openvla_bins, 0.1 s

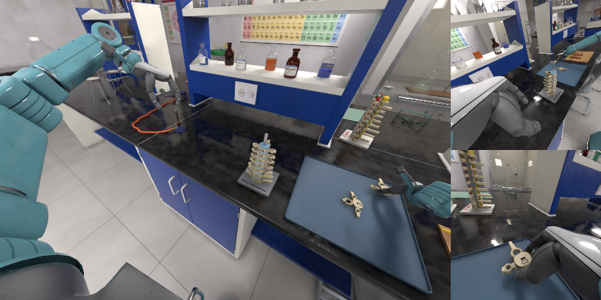R 622 155 582, -10 29 95, 98 -12 14, 19, tips 15 23 124, 15 70 125, 7 44 71. L -191 -156 504, 25 93 26, -85 34 -40, 29, tips 15 -17 125, 15 -77 126, 6 -43 74. Base. Head 23 40. Camera 527, 0 -77 -64

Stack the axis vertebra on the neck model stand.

119 118 121 128 129 129 9 128 128 128 128 128 128 128 128 127 128 128 128 128 128 128 78 128 128 128 128 128 128 128 128 128 128 128 128 128 128
